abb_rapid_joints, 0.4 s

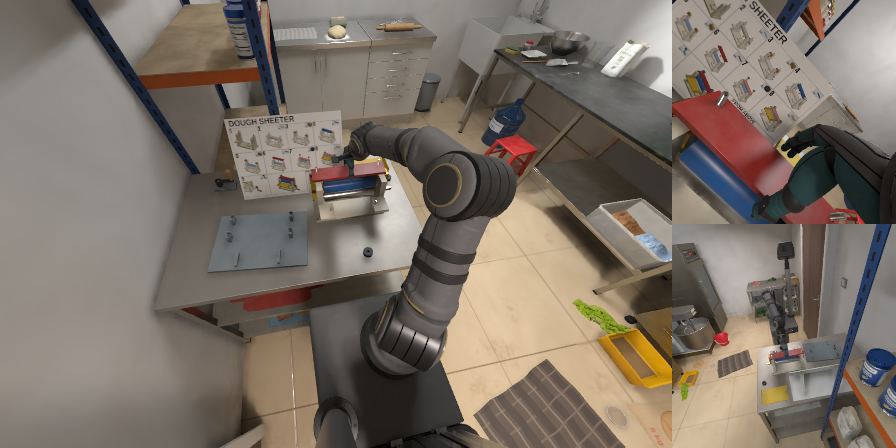R joints 37 28 43 97 -38 28 27, 585 -11 185, 1 0 -100, 100 -3 1, 68, tips 12 -1 105, 18 79 106, 3 80 106. Torso joints 582. Base. Head -11 55. Camera 11 145 704, 56 -11 -82, -19 -98 0
MoveAbsJ [37.5,27.9,43.1,97.1,-38.3,27.7,26.5], vmax, fine, tool0;
g_MoveTo 68.2;
Set_thumb [12.5,-1.1,104.5];
Set_index [17.6,79.5,105.6];
Set_middle [3.4,79.9,105.7];
Set_torso [582.2];
Set_base [0.0,0.0,0.0];
Set_head [-10.9,55.0];

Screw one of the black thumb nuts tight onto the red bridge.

MoveAbsJ [58.1,21.5,61.4,102.9,-23.7,27.5,2.3], vmax, fine, tool0;
g_MoveTo 68.6;
Set_index [17.4,80.1,105.6];
Set_middle [3.4,79.7,105.7];
Set_base [0.1,0.1,0.0];
